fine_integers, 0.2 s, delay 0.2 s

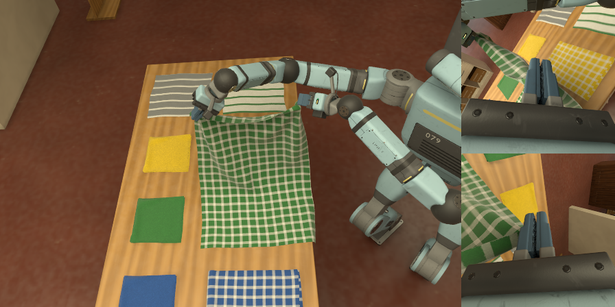R 720 -651 427, 56 -38 -74, 53 -52 67, 2. L 441 -421 436, 14 -93 -33, -72 13 -68, 2. Camera 1197 166 1433, -35 -49 -80, -72 69 -10
72015,-65069,42679,22448,10087,5050,218,44143,-42075,43624,10260,-20727,15628,170

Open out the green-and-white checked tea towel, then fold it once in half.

76191,-60720,47445,20849,9850,6819,308,48511,-37820,48251,10637,-22220,16795,286
